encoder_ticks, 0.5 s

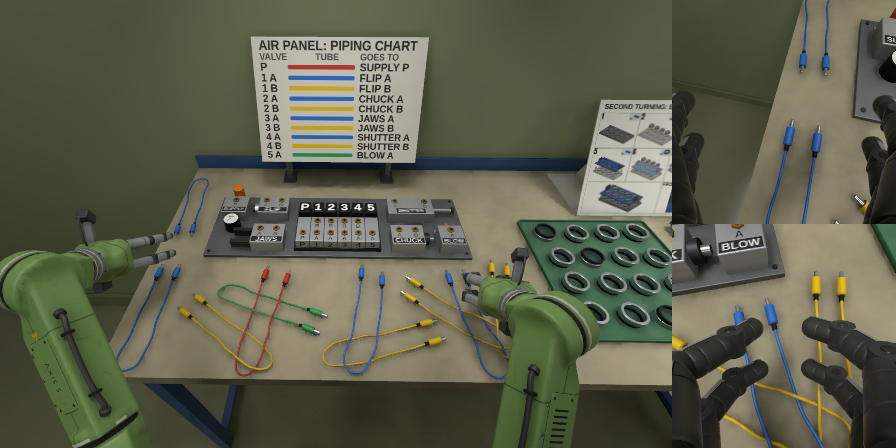R joints 18 -42 58 110 34 -97 114, 482 -305 77, 70 -14 -70, -19 -98 0, 28, tips 18 -22 146, 18 21 145, -18 21 145, -18 -21 145. L joints 34 -28 71 84 46 -95 100, 540 420 121, 75 15 -64, 20 -98 0, 126, tips 18 74 147, 18 -74 147, -18 -74 147, -18 74 147. Torso joints 669. Base. Head 0 46. Camera 112 1 638, 70 0 -72, 0 -100 0
2252,1572,2710,3305,2440,941,3344,28,18,-22,146,18,21,145,-18,21,145,-18,-21,145,2436,1726,2859,3003,2573,963,3190,126,18,74,147,18,-74,147,-18,-74,147,-18,74,147,669,0,0,2048,2048,2568

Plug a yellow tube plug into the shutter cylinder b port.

2268,1578,2711,3297,2452,939,3331,34,18,-25,147,18,25,147,-18,25,147,-18,-25,147,2437,1726,2858,3003,2573,963,3190,126,18,74,147,18,-74,147,-18,-74,147,-18,74,147,669,-1,5,2048,2048,2568
